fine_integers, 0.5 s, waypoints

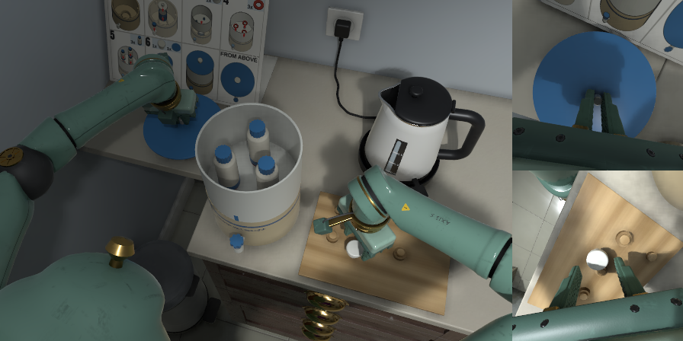R 405 -288 65, 0 0 -100, 81 58 0, 50. L 666 133 69, 26 0 -97, 0 -100 0, 12. Camera 60 -184 919, 49 12 -86, 14 -99 -6
40508,-28759,6467,-14334,-27920,57,5019,66563,13280,6852,31121,4,4128,1221

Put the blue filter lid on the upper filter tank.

40509,-28759,6466,-14335,-27920,59,5019,65222,12787,26646,31113,19,4124,43
